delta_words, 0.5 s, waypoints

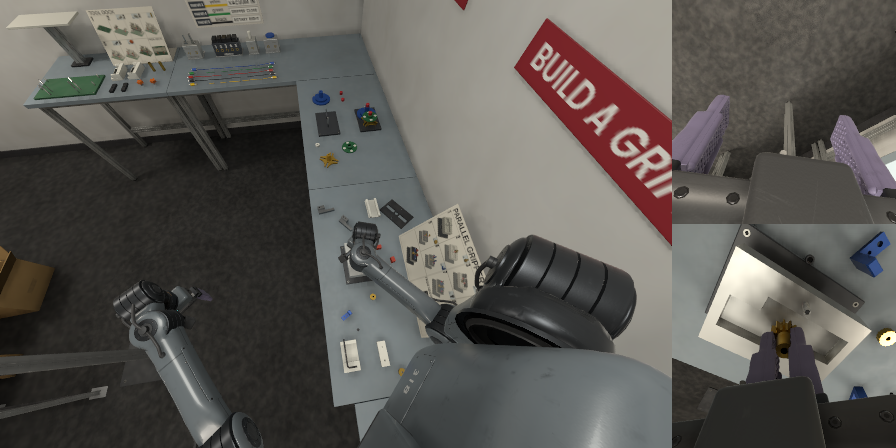R 90 846 290, 0 100 0, 77 0 -64, 13. L -440 735 75, 0 100 0, 64 0 77, 94. Base. Camera 1811, 0 89 45, 100 0 0

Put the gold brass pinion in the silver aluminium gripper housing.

R left 1 down 10 near 1 tipaway 0 close 13 L right 0 B500500500
